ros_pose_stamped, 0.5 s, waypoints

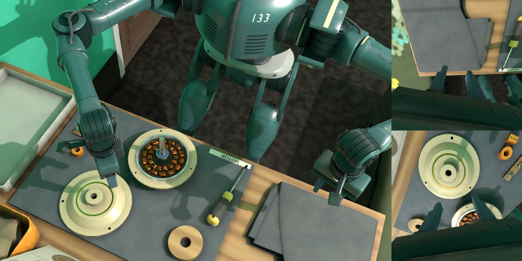R 552 -148 138, -1 0 -100, -70 -71 1, 64. L 401 363 191, 0 0 -100, -26 -97 0, 40. Base. Camera 938 228 1104, -51 -20 -83, -42 91 4
right_pose: {position: {x: 0.5515, y: -0.1480, z: 0.1380}, orientation: {x: 0.925, y: -0.381, z: -0.004, w: 0.002}}
right_gripper: {position: 0.0641}
left_pose: {position: {x: 0.4009, y: 0.3628, z: 0.1908}, orientation: {x: 0.992, y: -0.129, z: -0.001, w: 0.001}}
left_gripper: {position: 0.0403}
base: {forward: 0.0000, left: 0.0000, turn_left: 0.000}

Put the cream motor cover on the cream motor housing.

right_pose: {position: {x: 0.5971, y: -0.1721, z: 0.0976}, orientation: {x: 0.905, y: -0.426, z: 0.001, w: 0.000}}
left_pose: {position: {x: 0.4009, y: 0.3628, z: 0.1907}, orientation: {x: 0.992, y: -0.129, z: -0.001, w: 0.001}}
